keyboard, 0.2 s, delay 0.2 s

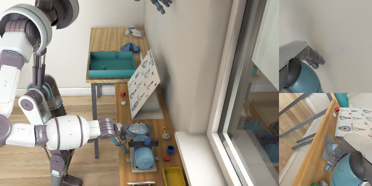R -38 1089 1202, 47 88 3, 0 -4 100, 20, tips 21 29 153, 23 84 154, 8 54 93. L 154 494 1610, 79 57 -22, -29 4 -96, 119, tips 21 13 152, 30 -130 154, 6 -130 154. Camera 1131, 2 54 84, 100 -4 0

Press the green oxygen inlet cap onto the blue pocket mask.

R> x7 thumb 0 4 0 index 1 -6 -2
